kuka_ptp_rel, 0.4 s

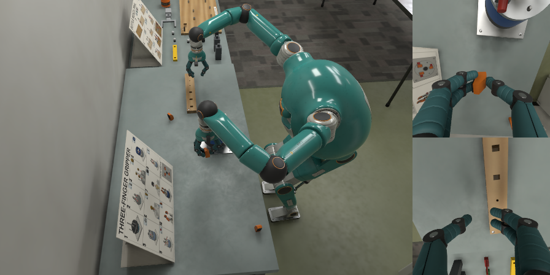R joints 126 87 -91 96 -75 86 -141, 540 -340 88, -1 0 -100, 100 -6 -1, 33, tips 0 -26 145, 12 24 146, -12 24 146. L joints 114 71 -60 96 -81 104 -126, 539 230 144, 0 1 -100, -100 -2 0, 12, tips 0 15 145, 12 -14 146, -12 -16 146. Torso joints 332. Base. Camera 613 998 1153, -6 -64 -77, -100 9 0

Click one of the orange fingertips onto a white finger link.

R: PTP_REL {A1 -0.07, A2 -0.02, A3 -0.03, A4 -0.02, A5 -0.01, A6 -0.07, A7 -0.02}
R: GRIP(32.8)
L: PTP_REL {A1 12.82, A2 -4.71, A3 -6.76, A4 3.08, A5 8.56, A6 0.46, A7 8.86}
L: GRIP(0.0)
L: SET_index({index_x 0.0, index_y -1.0, index_z 1.0})
